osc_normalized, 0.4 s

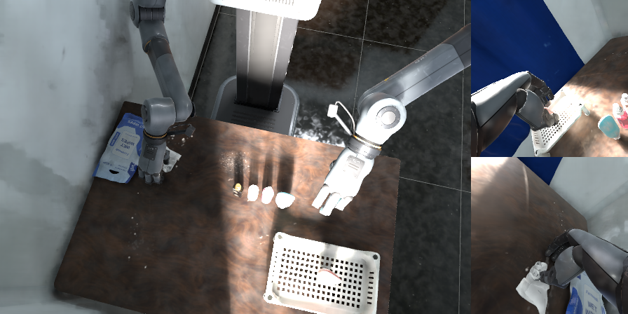R 505 -201 19, -7 -2 -100, 99 -14 -7, 35, tips 17 21 124, 26 73 125, 6 73 125, -15 73 121. L 542 243 251, 26 -6 -96, -93 25 -26, 30, tips 17 -23 123, 26 -70 124, 6 -70 125, -13 -40 66. Camera 762 92 1019, -33 -8 -94, -23 97 0

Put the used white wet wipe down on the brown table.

[0.000, 0.000, 0.049, 0.000, 0.000, 0.000, 0.25, 0.000, 0.000, 0.000, 0.000, 0.000, 0.000, 0.000, 0.000, 0.000, 0.000, 0.000, 0.000, 0.000, 0.000, 0.000, 0.000, 0.000, 0.000, 0.36, 0.000, 0.000, 0.000, 0.000, 0.000, 0.000, 0.000, 0.000, 0.000, 0.000, 0.000, 0.000]
